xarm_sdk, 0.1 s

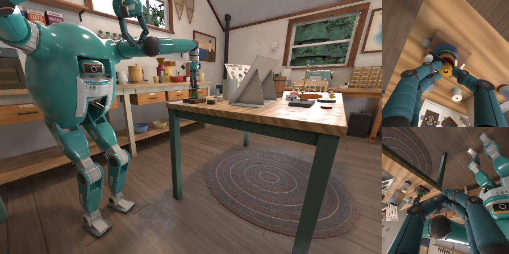R 482 -46 1063, -20 50 -84, -82 -56 -13, 0, tips 0 -4 144, 12 3 146, -12 3 146. L 491 426 891, 1 2 -100, -27 96 1, 16, tips 0 20 145, 12 -14 146, -12 -12 147. Base. Camera 945 -552 936, -43 86 -29, 90 44 -2
right.set_servo_cartesian([481.6, -46.4, 1063.1, -171.0, 31.4, -51.0])
right.set_gripper_position(0)
right.move_thumb(0.0, -3.8, 144.5)
right.move_index(11.5, 3.3, 145.6)
right.move_middle(-11.5, 2.8, 146.0)
left.set_servo_cartesian([491.4, 425.8, 891.1, 179.3, 0.8, -164.1])
left.set_gripper_position(107)
left.move_thumb(0.0, 20.1, 145.0)
left.move_index(11.5, -13.6, 146.1)
left.move_middle(-11.5, -12.1, 146.6)
base.move(0.0, 0.0, 0.0)

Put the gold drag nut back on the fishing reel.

right.set_servo_cartesian([481.4, -46.5, 1063.2, -171.0, 31.4, -51.0])
right.move_thumb(0.0, 2.2, 141.4)
right.move_index(11.5, -0.9, 143.6)
right.move_middle(-11.5, -3.0, 143.3)
left.set_servo_cartesian([490.8, 426.7, 891.1, 178.8, 0.5, -179.1])
left.set_gripper_position(7)
left.move_thumb(0.0, 17.1, 144.0)
left.move_index(11.5, -10.6, 145.1)
left.move_middle(-11.5, -9.1, 145.6)
base.move(0.1, 0.1, 0.0)
